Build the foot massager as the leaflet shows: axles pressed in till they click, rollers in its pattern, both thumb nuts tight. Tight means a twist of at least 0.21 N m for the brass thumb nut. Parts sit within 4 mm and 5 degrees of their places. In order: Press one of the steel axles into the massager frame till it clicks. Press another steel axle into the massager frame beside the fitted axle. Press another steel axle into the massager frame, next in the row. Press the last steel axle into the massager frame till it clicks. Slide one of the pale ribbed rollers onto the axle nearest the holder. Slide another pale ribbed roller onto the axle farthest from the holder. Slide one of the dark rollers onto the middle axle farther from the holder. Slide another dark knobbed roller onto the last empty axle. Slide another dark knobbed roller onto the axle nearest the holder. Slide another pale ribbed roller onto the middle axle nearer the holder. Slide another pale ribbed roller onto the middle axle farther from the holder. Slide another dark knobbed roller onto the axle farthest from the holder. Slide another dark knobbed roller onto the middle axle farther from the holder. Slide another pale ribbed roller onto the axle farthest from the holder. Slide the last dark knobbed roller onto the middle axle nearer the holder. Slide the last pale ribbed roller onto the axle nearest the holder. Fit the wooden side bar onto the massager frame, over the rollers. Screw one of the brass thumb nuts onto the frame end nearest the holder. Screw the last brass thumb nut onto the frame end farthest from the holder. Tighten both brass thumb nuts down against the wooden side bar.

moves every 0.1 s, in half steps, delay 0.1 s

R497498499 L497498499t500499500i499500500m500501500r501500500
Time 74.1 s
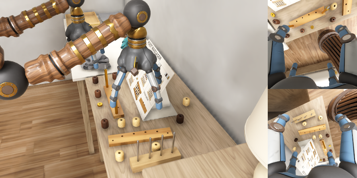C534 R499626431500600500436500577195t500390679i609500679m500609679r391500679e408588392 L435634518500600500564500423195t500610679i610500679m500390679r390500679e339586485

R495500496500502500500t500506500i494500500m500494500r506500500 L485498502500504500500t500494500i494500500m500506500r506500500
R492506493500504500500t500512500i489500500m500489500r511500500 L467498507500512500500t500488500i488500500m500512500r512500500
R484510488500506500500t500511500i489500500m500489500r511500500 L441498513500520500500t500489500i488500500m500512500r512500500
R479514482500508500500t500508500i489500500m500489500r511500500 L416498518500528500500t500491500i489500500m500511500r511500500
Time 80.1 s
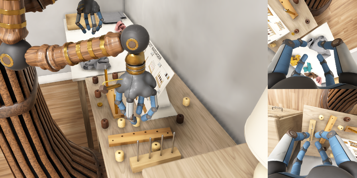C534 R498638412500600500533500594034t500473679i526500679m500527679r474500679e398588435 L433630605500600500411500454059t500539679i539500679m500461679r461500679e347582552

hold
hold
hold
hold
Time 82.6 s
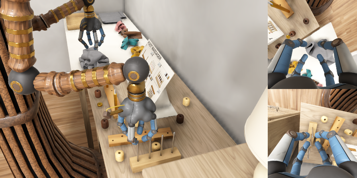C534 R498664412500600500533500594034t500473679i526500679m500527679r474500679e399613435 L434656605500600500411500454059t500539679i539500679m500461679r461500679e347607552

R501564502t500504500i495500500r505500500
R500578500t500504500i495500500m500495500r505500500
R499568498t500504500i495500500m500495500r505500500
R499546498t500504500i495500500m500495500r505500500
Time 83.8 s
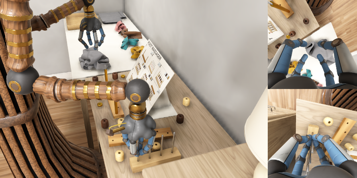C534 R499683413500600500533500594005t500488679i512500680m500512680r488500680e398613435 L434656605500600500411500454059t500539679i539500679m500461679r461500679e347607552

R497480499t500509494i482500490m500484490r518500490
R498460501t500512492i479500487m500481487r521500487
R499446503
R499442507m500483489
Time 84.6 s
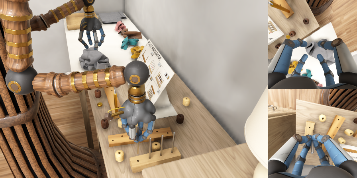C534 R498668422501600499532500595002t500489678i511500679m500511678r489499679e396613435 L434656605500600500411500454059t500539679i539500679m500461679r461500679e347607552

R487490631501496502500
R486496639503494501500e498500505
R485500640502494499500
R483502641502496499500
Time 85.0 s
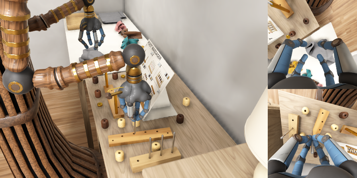C534 R496666451500600499529501596002t500489678i511500679m500511678r489499679e395613435 L434656605500600500411500454059t500539679i539500679m500461679r461500679e347607552

R480504640503494501500
R477504639503494501500
R475502638503496501500
R472502638503496501500
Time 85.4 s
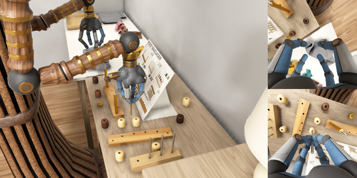C534 R492667479500600499526501597002t500489678i511500679m500511678r489499679e400614435 L434656605500600500411500454059t500539679i539500679m500461679r461500679e347607552

R467502638503494501500
R462502636503494501500t500510494i480500488r520502487
R457502632504494500500
R452504630504494500500
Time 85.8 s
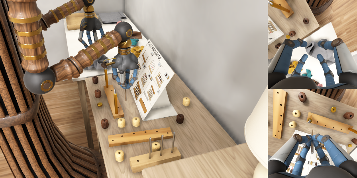C534 R484668514500600498522502598002t500489678i511500679m500511678r489499679e417616439 L434656605500600500411500454059t500539679i539500679m500461679r461500679e347607552

R442506625
R436510614503496501500
R437512593504494503500
R444516568
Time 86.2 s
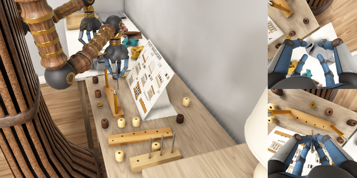C534 R472670538501600498519502598002t500489678i511500679m500511678r490501679e429615445 L434656605500600500411500454059t500539679i539500679m500461679r461500679e347607552

R461520540505498502500
R479524519
R491520505m499483490r520499488
R497512499
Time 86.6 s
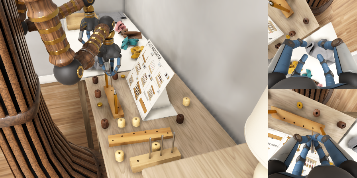C534 R463675548500600499517501599002t500489678i511499679m500511678r490501679e434614449 L434656605500600500411500454059t500539679i539500679m500461679r461500679e347607552

R501506497
R501504497
hold
hold
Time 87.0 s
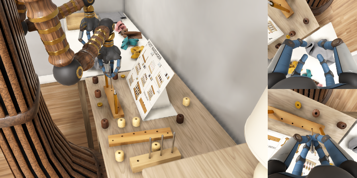C534 R463677549500600500517500599002t500489678i511499679m500511678r489501679e434614449 L434656605500600500411500454059t500539679i539500679m500461679r461500679e347607552

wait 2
R499500498
hold
Ri479501487m499484490r520498487
hold
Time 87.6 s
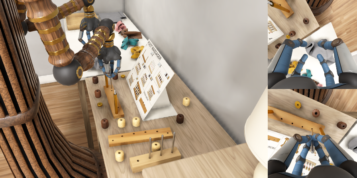C534 R463677549500600500517500599002t500489678i511499679m500511678r489501679e434614449 L434656605500600500411500454059t500539679i539500679m500461679r461500679e347607552

hold
hold
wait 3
R500506496
R501516493
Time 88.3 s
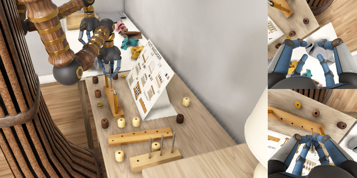C534 R463677549500600500517500599002t500489678i511499679m500510678r490500679e434614449 L434656605500600500411500454059t500539679i539500679m500461679r461500679e347607552

R499516494
R498512497502500499500
R498510497
R498512497
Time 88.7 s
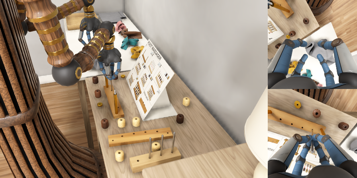C534 R464681548500600500517500599002t500489678i511499679m500510678r490500679e433614448 L434656605500600500411500454059t500539679i539500679m500461679r461500679e347607552

R499516498
R499518498
R499512498
Ri479502486m499485491r520497487
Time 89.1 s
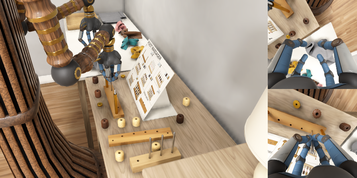C534 R463684548500600501517499599002t500489678i511499679m500510678r490500679e432614448 L433656605500600500411500454059t500539679i539500679m500461679r461500679e347607552

R501500497
R501490497
R501490497
hold
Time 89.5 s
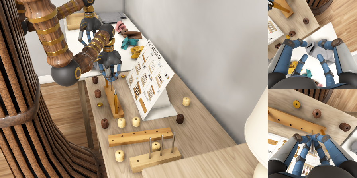C534 R464683548500600501517499599002t500488678i511500679m500510678r490500679e433614448 L434656605500600500411500454059t500539679i539500679m500461679r461500679e347607552

hold
hold
R499496498t500508496i484502490m500489494r515498491
R499500498t500503499i494501497m500496498r505499497
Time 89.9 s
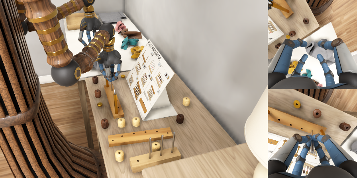C534 R464683548500600501517499599002t500488678i511500679m500510678r490500679e432614448 L434656605500600500411500454059t500539679i539500679m500461679r461500679e347607552

R499498498t500499500i501500500m500501500r499500500
Ri501500500r499500500
R498492497t500498499i502500499m500501499r499500499
R498490497t500498499i502500499m500502499r498500499
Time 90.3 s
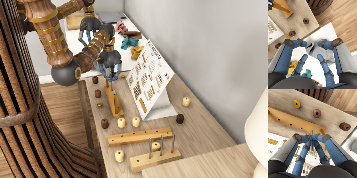C534 R464683548500600501517499599006t500487679i513500680m500512679r487500680e432614448 L434656605500600500411500454059t500539679i539500679m500461679r461500679e347607552

R499476498t500494499i507500499m500506499r493500499
R499458498t500489501i511500500m500513500r487500500
R499438498t500489501i512500500m500513501r487500500
R499430494m500509501r492500501
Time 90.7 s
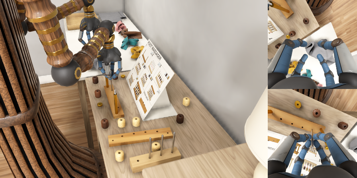C534 R464676548500600501517499599023t500478678i521500678m500521678r479500679e433614448 L434656605500600500411500454059t500539679i539500679m500461679r461500679e347607552

R505438481
R511454462498502501500r499500500
R521466435498506501500
R529474413500506500500
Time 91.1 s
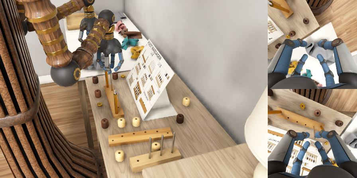C534 R465664544500600501517499598034t500473679i527500679m500527679r473500679e431615447 L434656605500600500411500454059t500539679i539500679m500461679r461500679e347607552

R532482402500506500500
R533488399497508499500
R534490398497508499500e435498482
R536494397497508499500
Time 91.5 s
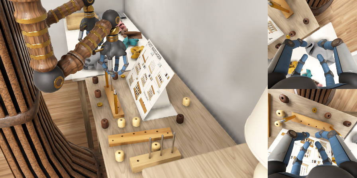C534 R473659521500600502523498597034t500473679i527500679m500527679r473500679e412615438 L433656605500600500411500454059t500539679i539500679m500461679r461500679e347607552

R534496398497508499500
R533496396497508499500
R533496396497508499500
R533496396497508499500
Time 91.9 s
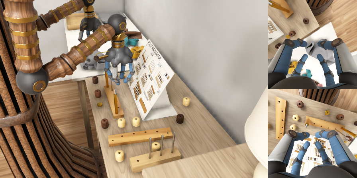C534 R480658502500600502528498596034t500473679i527500679m500527679r473500679e404614436 L434656605500600500411500454059t500539679i539500679m500461679r461500679e347607552

R535494395497508499500
R536494397497508499500
R534496398497508499500
R534496398497508499500
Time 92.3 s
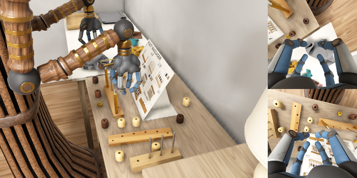C534 R488657480500600502534498594034t500473679i527500679m500527679r473500679e398613435 L434656605500600500411500454059t500539679i539500679m500461679r461500679e347607552

R533496396497508499500
R534494398497508499500
R534494398497508499500
R534496398497508499500
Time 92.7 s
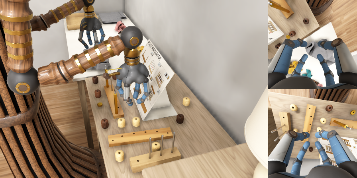C534 R496656458500600501539499592034t500473679i527500679m500527679r473500679e399614435 L434656605500600500411500454059t500539679i539500679m500461679r461500679e347607552

R535498400497508499500
R535498400497508499500
R534502401498508501500
R531508404498508501500
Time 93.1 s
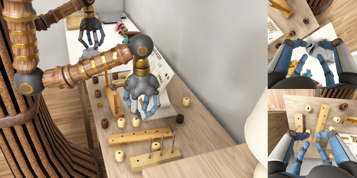C534 R504655435500600501545500589034t500473679i527500679m500527679r473500679e405615435 L434656605500600500411500454059t500539679i539500679m500461679r461500679e347607552

R526514419497506499500
R519520436499504498500
R510526465
R504530486
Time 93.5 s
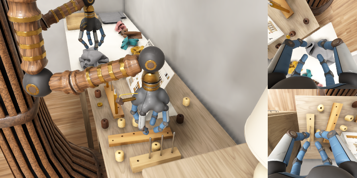C534 R511659416499600501549499587034t500473679i527500679m500527679r473500679e412615434 L434656605500600500411500454059t500539679i539500679m500461679r461500679e347607552

R499520498
R498508501
hold
R497500499
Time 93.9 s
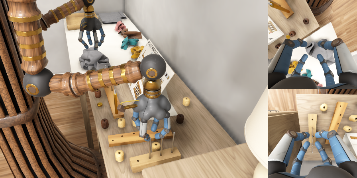C534 R511663416500600500549500587034t500473679i527500679m500527679r473500679e411615434 L434656605500600500411500454059t500539679i539500679m500461679r461500679e347607552

hold
hold
R497518499499502498500t500503500i498500500m500498500r503500500
R497540502t500505500i495500500m500495500r505500500
R497564502500502500500t500505500
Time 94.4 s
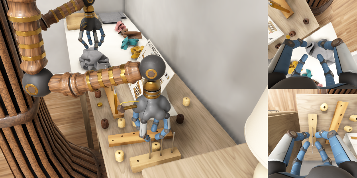C534 R511665416500600500549500587033t500474679i527500679m500527679r474500679e411615434 L434656605500600500411500454059t500539679i539500679m500461679r461500679e347607552

R497576499t500505500i495500500m500495500r505500500e492498509
R498566497t500505500i495500500m500495500r505500500
R499546498499500498500t500505500i495500500m500495500r505500500
R497524499t500505500i495500500m500495500r506500500
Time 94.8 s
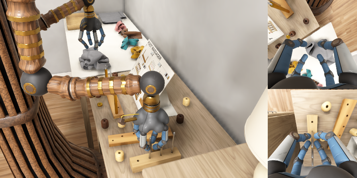C534 R511680416500600500550500587021t500480679i521500679m500521679r479500679e409615435 L434656605500600500411500454059t500539679i539500679m500461679r461500679e347607552

R497510499t500505500i495500500m500494500r506500500
Rt500505500i495500500m500494500r506500500
Rt500505500i494500500m500494500r506500500
R497500499t500505500i494500500m500494500r506500500
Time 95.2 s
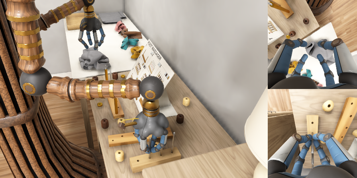C534 R511683416500600500550500587008t500487679i515500679m500515679r486500679e408615435 L434656605500600500411500454059t500539679i539500679m500461679r461500679e347607552

Rt500501499i494500499m500498499r507500499
Rt500503498i495500497m500494497r506500497
R497498499t500508495i489500493m500488492r512500492
R497480499t500513493i483500489m500481489r518500488
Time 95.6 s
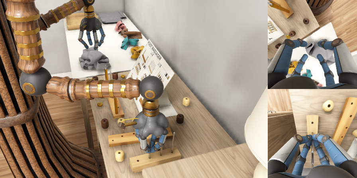C534 R511683416500600500550500587005t500488679i513500680m500513680r489500681e408615435 L434656605500600500411500454059t500539679i539500679m500461679r461500679e347607552

R498458501t500514492i481501488m499480488r520500487
R499442503r519500488
R496438509t500512493
R488446532i482500489
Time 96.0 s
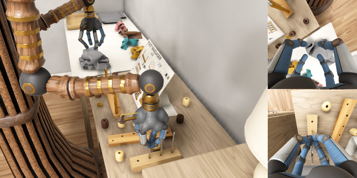C534 R511675416501600499550500587002t500490679i511500679m500512679r490500679e408615435 L434656605500600500411500454059t500539679i539500679m500461679r461500679e347607552

R478460558
R468472585
R461482602
R459488610
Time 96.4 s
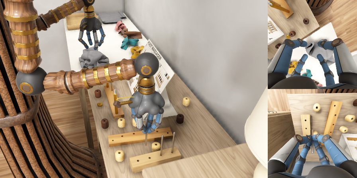C534 R505665432501600499550500587002t500490679i511500679m500512679r490500679e402614436 L434656605500600500411500454059t500539679i539500679m500461679r461500679e347607552

R458494613
R461498614
R460500612
R460500612
